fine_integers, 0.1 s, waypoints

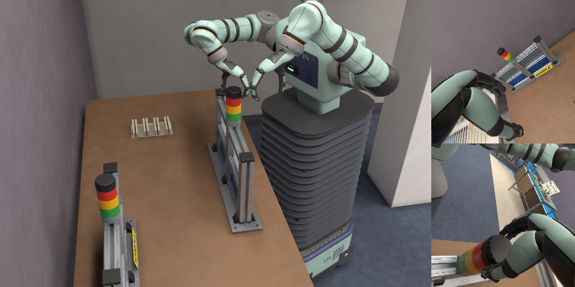R 457 65 380, -1 0 -100, -45 89 0, 57, tips 12 4 105, 18 74 105, 4 74 106. L 557 332 533, 1 6 -100, -99 14 0, 59, tips 10 -4 104, 18 -76 105, 4 -75 105. Base. Camera 1294 1134 1142, -47 -66 -58, -81 58 0
45682,6459,37964,7269,-30478,19,5719,1246,429,10469,1801,7382,10530,378,7433,10551,55718,33204,53286,-20328,23352,583,5921,982,-374,10394,1772,-7564,10511,399,-7547,10478,0,0,0

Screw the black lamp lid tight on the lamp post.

45682,6459,37964,7003,-30559,75,5637,1242,543,10470,1802,7235,10529,282,7391,10551,55747,33151,53283,-20342,23393,714,5898,997,-319,10394,1750,-7510,10556,391,-7502,10487,18,-9,4
